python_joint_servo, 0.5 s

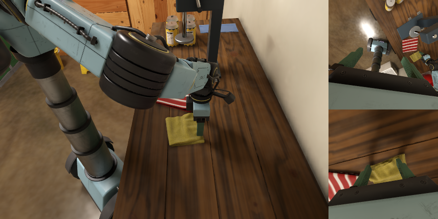R joints 12 83 -47 103 72 -59 68, 289 -495 926, -1 -2 -100, -72 -69 2, 71. L joints 123 10 -96 78 -58 97 -111, 422 -1 1375, 0 0 -100, 0 -100 0, 110. Torso joints 459. Camera -87 -791 1484, 43 55 -71, 74 -67 -7
right.servo_j([0.205, 1.446, -0.826, 1.795, 1.263, -1.024, 1.186])
right.gripper.move(0.071)
left.servo_j([2.154, 0.168, -1.675, 1.363, -1.008, 1.687, -1.944])
left.gripper.move(0.110)
torso.move(0.459)

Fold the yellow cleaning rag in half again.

right.servo_j([0.201, 1.422, -0.832, 1.772, 1.248, -1.021, 1.191])
